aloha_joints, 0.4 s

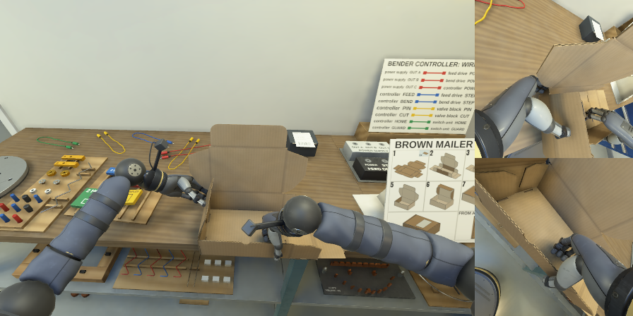R joints 55 39 -72 118 42 -85 60, 458 -99 903, -19 -4 -98, 96 21 -20, 52, tips 15 12 124, 21 78 125, 4 79 125, -12 74 122, -28 76 109. L joints 41 29 -31 82 81 -73 51, 578 86 968, -38 -83 -41, -85 13 51, 96, tips 18 8 123, 21 -106 124, 4 -108 125, -13 -107 122, -28 -104 102. Torso joints 731. Base. Camera 135 0 1456, 79 -1 -61, -1 -100 0
[0.708, 0.499, -0.535, 1.429, 1.413, -1.279, 0.887, 1.00, 0.018, 0.008, 0.123, 0.021, -0.106, 0.124, 0.004, -0.108, 0.125, -0.013, -0.107, 0.122, -0.028, -0.104, 0.102, 0.961, 0.684, -1.257, 2.062, 0.732, -1.475, 1.051, 0.54, 0.015, 0.012, 0.124, 0.021, 0.078, 0.125, 0.004, 0.079, 0.125, -0.012, 0.074, 0.122, -0.028, 0.076, 0.109, 0.731, 0.000, 0.000, 0.000]

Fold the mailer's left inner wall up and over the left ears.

[0.584, 0.536, -0.546, 1.698, 1.107, -1.109, 1.298, 1.00, 0.018, 0.008, 0.122, 0.021, -0.106, 0.124, 0.004, -0.106, 0.125, -0.013, -0.107, 0.121, -0.028, -0.105, 0.102, 0.954, 0.680, -1.267, 2.043, 0.742, -1.479, 1.042, 0.53, 0.015, 0.013, 0.124, 0.021, 0.079, 0.125, 0.004, 0.079, 0.125, -0.012, 0.074, 0.122, -0.028, 0.076, 0.109, 0.730, 0.000, 0.000, 0.000]
